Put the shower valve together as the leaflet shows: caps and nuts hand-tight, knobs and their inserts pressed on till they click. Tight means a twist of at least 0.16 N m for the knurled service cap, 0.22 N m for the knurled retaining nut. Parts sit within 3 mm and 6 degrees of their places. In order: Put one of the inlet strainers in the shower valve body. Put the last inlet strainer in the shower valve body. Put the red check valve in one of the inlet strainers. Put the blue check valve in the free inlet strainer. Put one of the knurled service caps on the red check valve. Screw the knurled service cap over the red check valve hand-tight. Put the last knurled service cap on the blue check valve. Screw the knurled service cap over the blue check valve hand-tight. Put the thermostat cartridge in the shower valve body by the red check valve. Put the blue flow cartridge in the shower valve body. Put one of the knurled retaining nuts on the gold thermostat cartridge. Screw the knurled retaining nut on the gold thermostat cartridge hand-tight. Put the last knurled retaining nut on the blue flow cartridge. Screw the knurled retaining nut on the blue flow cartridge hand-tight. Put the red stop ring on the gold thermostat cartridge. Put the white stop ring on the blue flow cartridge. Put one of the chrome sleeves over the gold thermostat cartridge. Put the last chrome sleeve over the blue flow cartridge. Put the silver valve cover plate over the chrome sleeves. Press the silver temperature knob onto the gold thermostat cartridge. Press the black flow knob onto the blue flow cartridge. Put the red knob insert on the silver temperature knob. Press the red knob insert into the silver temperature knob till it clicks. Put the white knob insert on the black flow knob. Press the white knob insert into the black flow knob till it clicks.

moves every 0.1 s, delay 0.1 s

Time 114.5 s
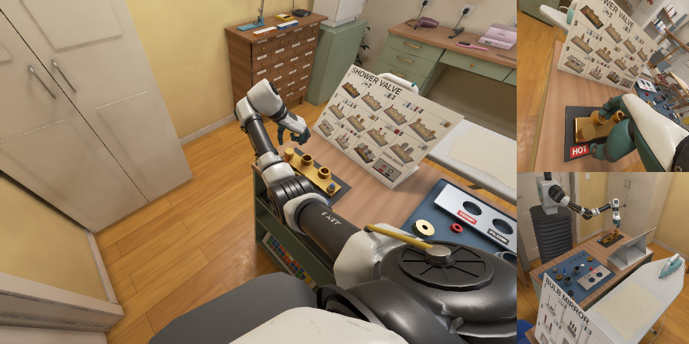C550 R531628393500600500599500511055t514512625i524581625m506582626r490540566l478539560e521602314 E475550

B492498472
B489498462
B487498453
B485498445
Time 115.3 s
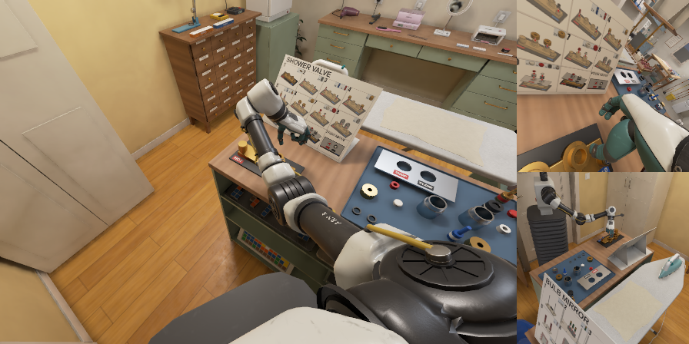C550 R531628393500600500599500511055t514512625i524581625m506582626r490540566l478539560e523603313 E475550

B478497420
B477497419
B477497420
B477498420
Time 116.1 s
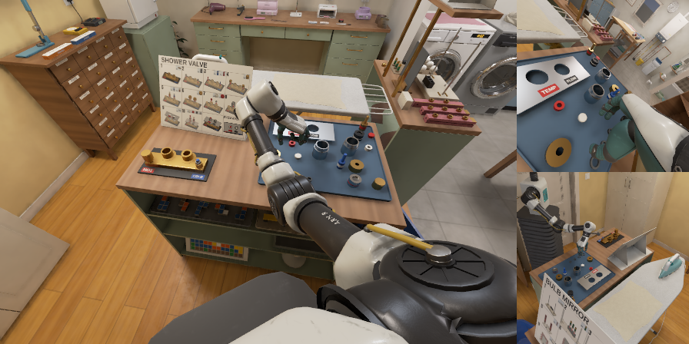C550 R530628394500600500599500511055t514512625i524581625m506582626r490540566l478539560e520602315 E475550

B485498445
B487498452
B489498461
B492499471
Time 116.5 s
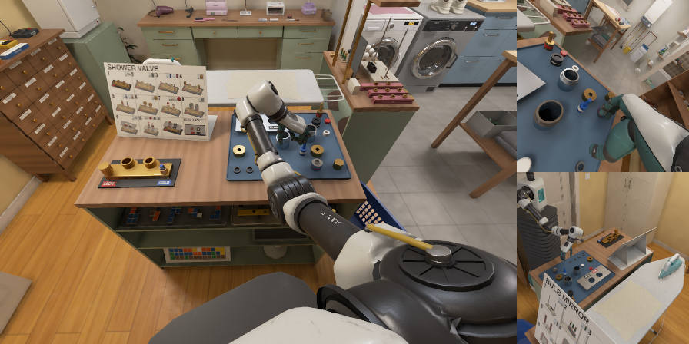C550 R530628394500600500599500511055t514512625i524581625m506582626r490540566l478539560e521602314 E475550

B494499480
B497500490
hold
hold
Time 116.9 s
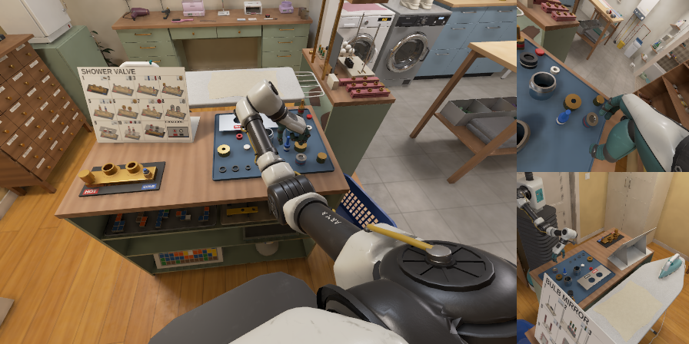C550 R530628394500600500599500511055t514512625i524581625m506582626r490540566l478539560e520602315 E475550

hold
hold
hold
hold
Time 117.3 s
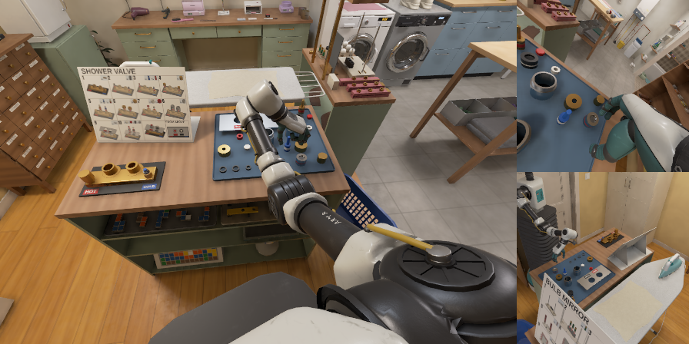C550 R531628393500600500599500511055t514512625i524581625m506582626r490540566l478539560e520602315 E475550

hold
hold
R504498499500495500500t501501499i500499500m500499499
R510498500500490500500t501506499i500497500m500497499r500500499l501500499
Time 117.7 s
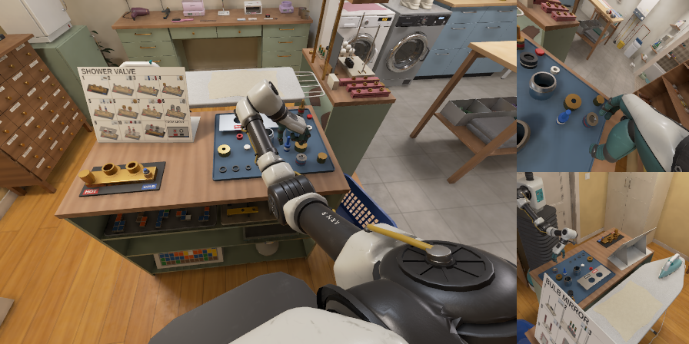C550 R532628394500600500599500515053t515513624i524581625m506581625r490540566l478539560e521603314 E475550

R517498500500486500500t501500500i500499500m500499500r500499500l501500500
R520498500500483500500t500499500r500499500
R522499500500481500500t500498500r500500501
R521498501500480500500
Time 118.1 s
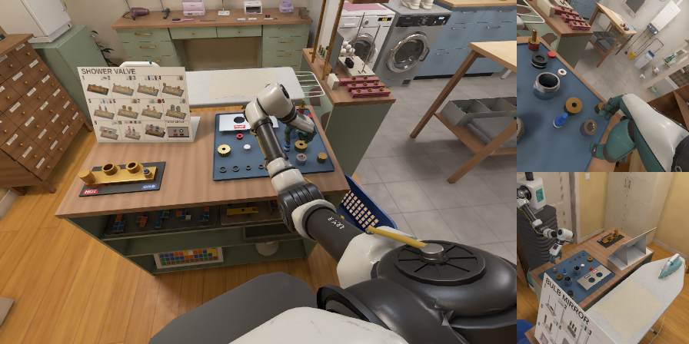C550 R539628394500600499594500535052t515513624i524580625m506581625r490540566l479539560e529608311 E475550

R521498501501480500500
R521498501501480500500
R521498500500481500500
R522498500500481500500
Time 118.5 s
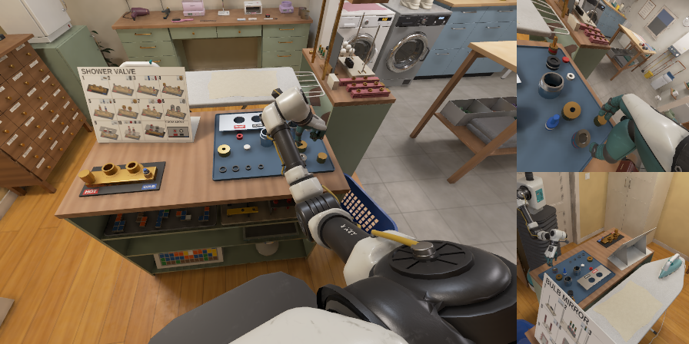C550 R547628395500600500581500558052t515513624i524580625m506581626r490540567l479539560e540612308 E475550

R522498501500480500500
R521498501500480500500
R521498501500480500500
R521499500501481501500
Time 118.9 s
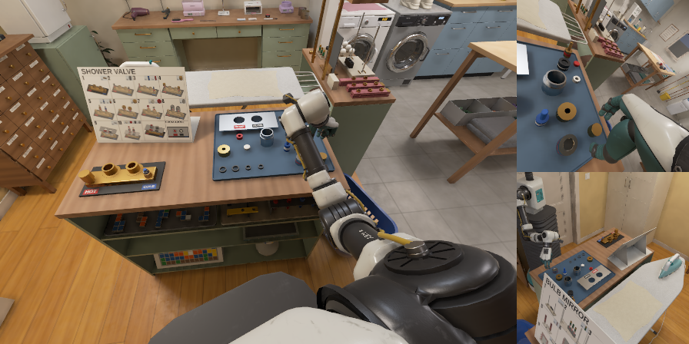C550 R555628396501600499562500578052t515513624i524580625m506581626r490540567l479539560e555613305 E475550

R521501500501481501500
R520506500500482500500
R514519500500487500500
R507530500500493500500
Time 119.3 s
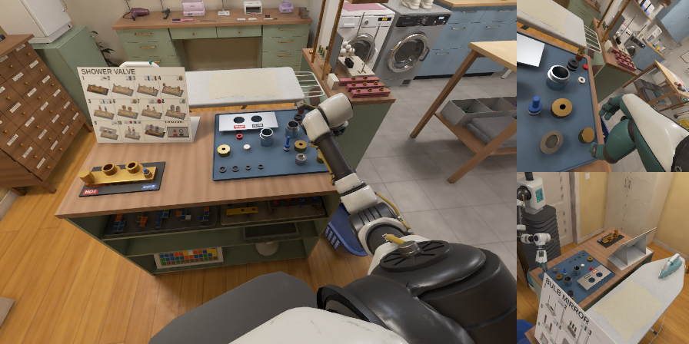C550 R563632397500600500543500590052t515513624i524580625m506581626r490540567l479539560e570611301 E475550

R502531499
R500523499501499500500
R499513499
hold
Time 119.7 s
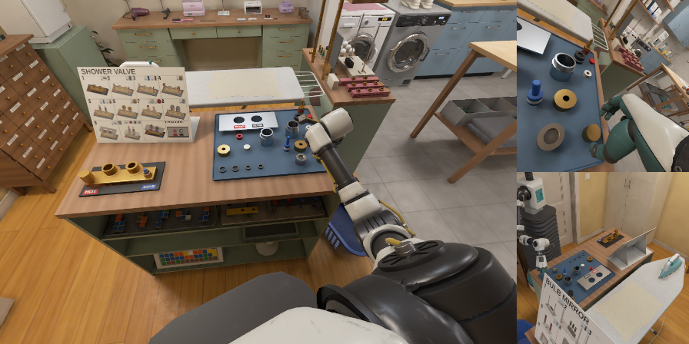C550 R564642397500600500540500592052t515513624i524580625m506581626r490540567l479539560e570613297 E475550

R500500499
hold
hold
hold
R500508498
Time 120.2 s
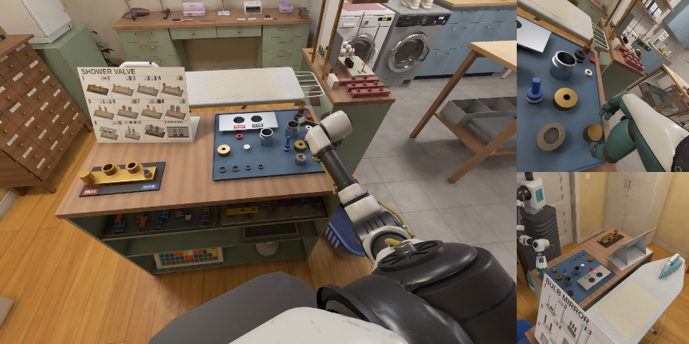C550 R564643397500600500540500592052t515513624i524580625m506581626r490540567l479539560e570614297 E475550

R502518498
R502522498
R501516499500500500500
R499508499
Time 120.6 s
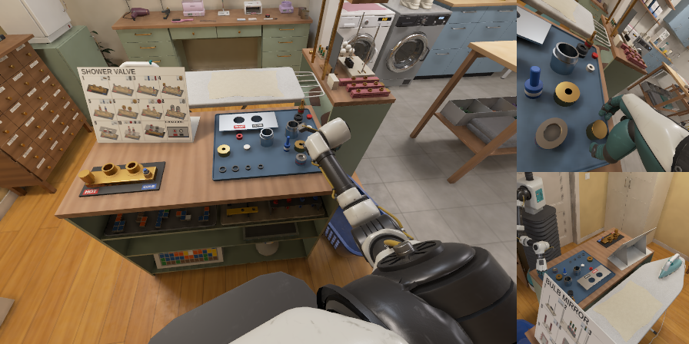C550 R565650397500600500540500592052t515513624i524580625m506581626r490540567l479539560e569615295 E475550

hold
hold
Rt500505500i500495500m500495500
hold
Rt500505500i500495500m500495500
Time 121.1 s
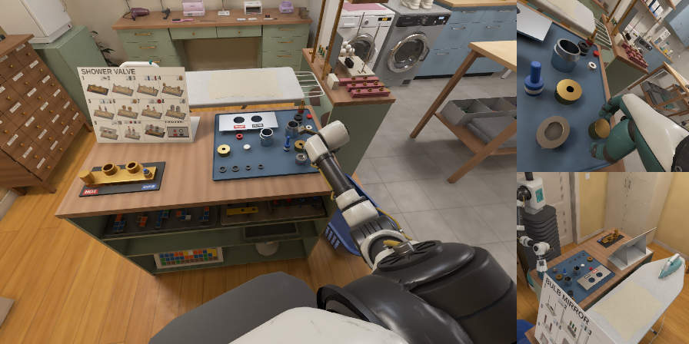C550 R564651397500600500540500592048t515515624i524578625m506578626r490540567l479539560e569615295 E475550

Rt500504500i500495500m500495500
Rt500503500i500496500m500495500
Rt500503500i500496500m500495500
Rt500503500i500496500m500495500
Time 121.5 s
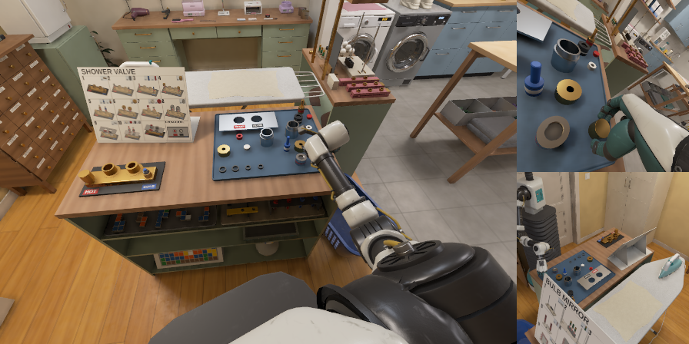C550 R564651397500600500540500592036t515520624i524572625m506571626r490540567l479539560e569615295 E475550

Rt500504500i500496500m500495500
Ri500496500m500499499
Rt500499500i500495500
Rt500506499i500498499m500496498r500500499l500500499
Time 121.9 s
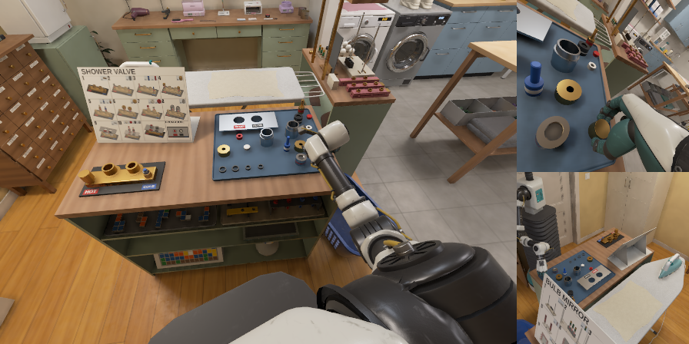C550 R564651397500600500540500592032t515522624i524568626m506569625r490540567l479539560e569615295 E475550

Rt501518496i499493498m500490497r500500497l500500498
Rt502523494i498491497m500488497l500500497
Rr500500497
Rt501521494i499490497m500489496r500500497l501501497
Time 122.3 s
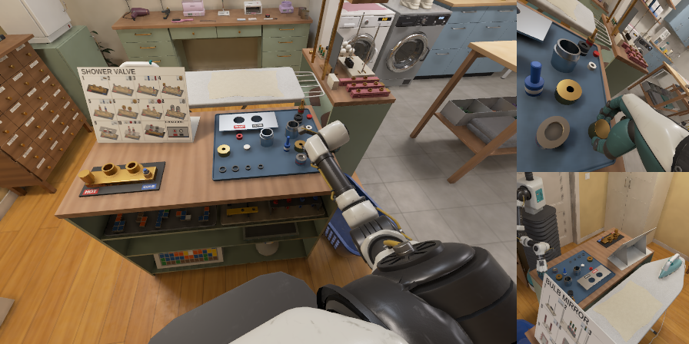C550 R564651397500600500540500592028t516524624i524567625m506568625r490540564l479539558e569616295 E475550

Rm500488496r500500497
Rr500500497l501501498
Ri498491498r500500497l500500498
hold
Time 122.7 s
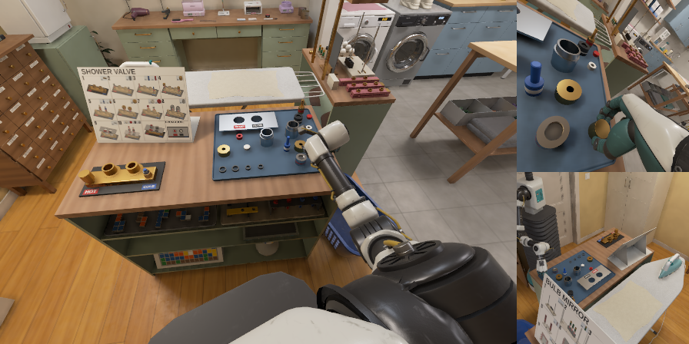C550 R564651397500600500540500592028t516524624i524567625m507567625r490540561l479540555e569616295 E475550

Rr500501497l500500498
R499494499
R499485499
R499473499r499501499l500501499
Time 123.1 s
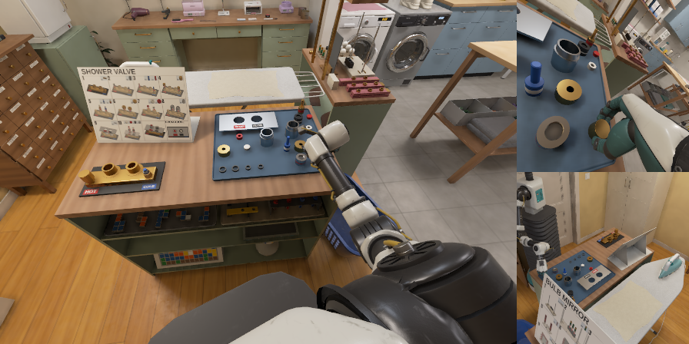C550 R564649396500600500540500592028t515524624i523567625m507568625r490541558l479540552e569615295 E475550

R500462499
R500456499t502523493i499490497m499487495r500501499l500501499
R500456499t502526492i499488497m499486495r500501499l500501499
R499463499t503528491i499487496m499484494
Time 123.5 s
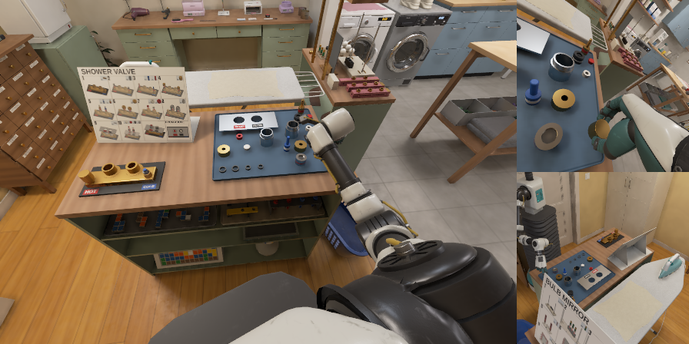C550 R564636397500600500540500592028t516524624i524567625m506568625r490542557l478541552e573611299 E475550

R499471499t503530490i498486496r500501499
R499482499
R500491499
hold
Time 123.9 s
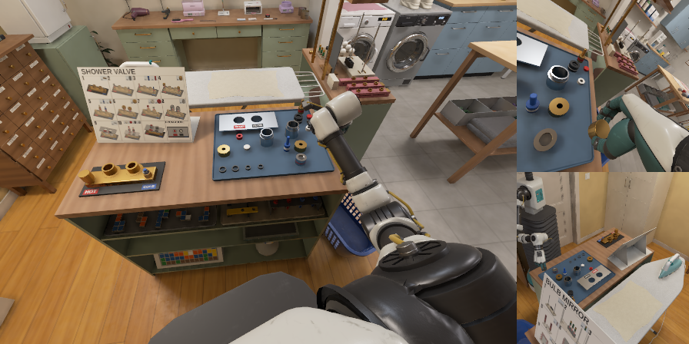C550 R564627396500600500540500592027t516524624i524566625m506567625r490542556l478542551e574609301 E475550

hold
hold
B500500502
B500500509
B500500520
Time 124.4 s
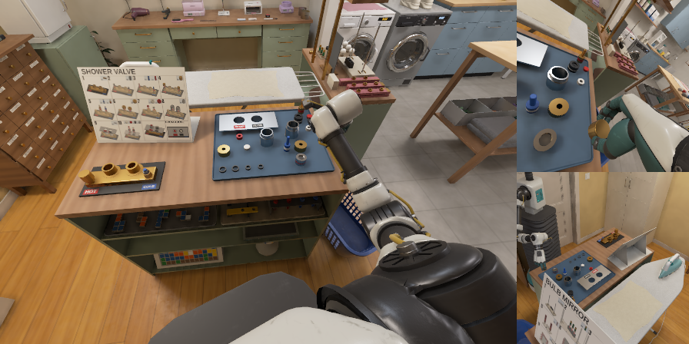C550 R565627397500600500540500592027t516524624i524566625m506567625r490543556l478542551e573608302 E475550

B500500531
B500501541
B500501549
B500500558
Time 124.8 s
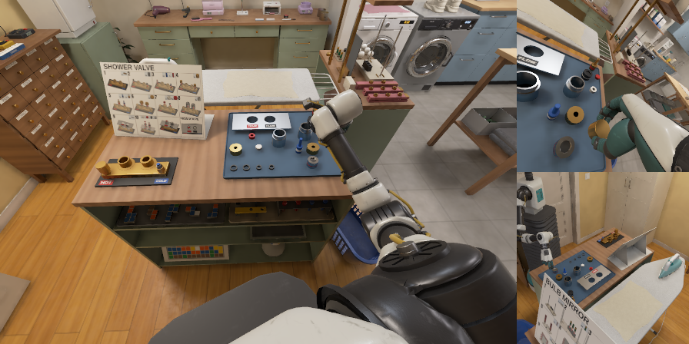C550 R564627397500600500540500592027t516524624i524566625m506567625r490543556l478542551e572609303 E475550

B500500566
B500501570
B500501575
B500501579
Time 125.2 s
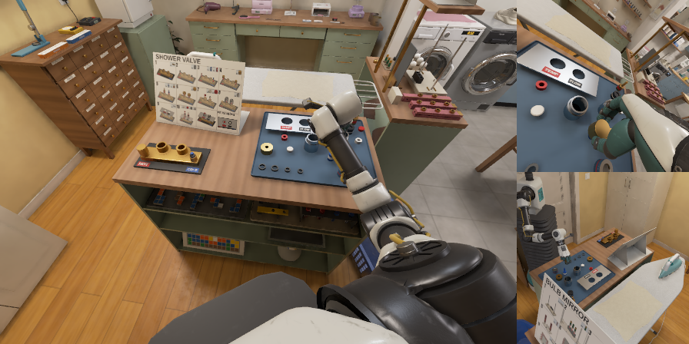C550 R564627396500600500540500592027t516524624i524567625m506567625r490543556l478542551e571609303 E475550

B501501581
B501501581
B500500579
B500500576
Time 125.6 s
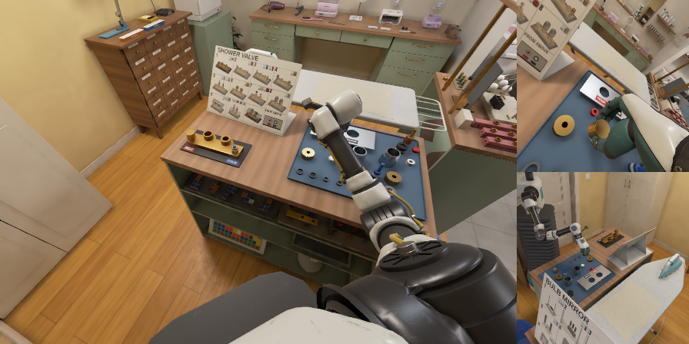C550 R565627396500600500540500592027t516524624i524567625m506567625r490543556l478542551e572609303 E475550

B500501570
B500501566
Ri498487496m500484493 B500501559
B500500551
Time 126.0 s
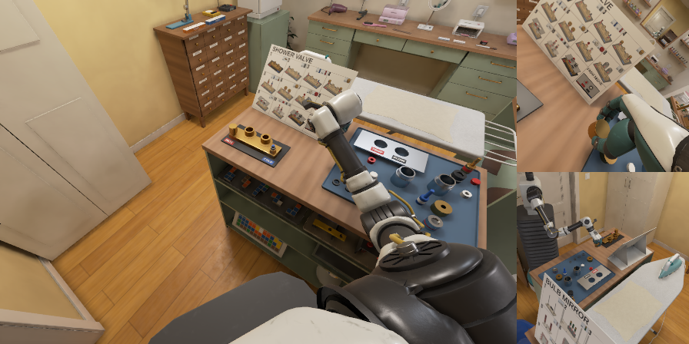C550 R565627396500600500540500592027t516524624i524567625m506567625r490543556l478542551e574609301 E475550

B500500542
B500500532
B500501522
B500500511
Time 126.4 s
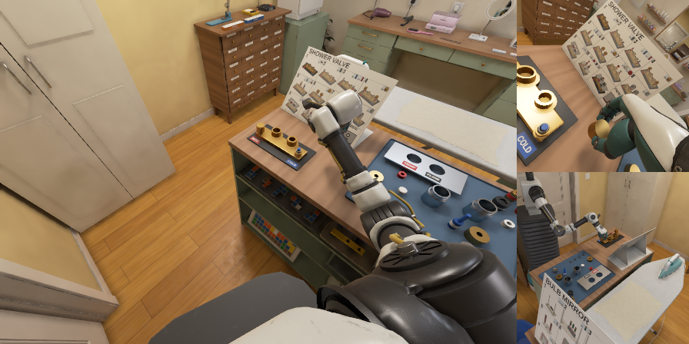C550 R565627396500600500540500592027t516524624i524567625m507567625r490543556l478542551e574608301 E475550

hold
hold
R498498499 B500500500
R491497499500498500500
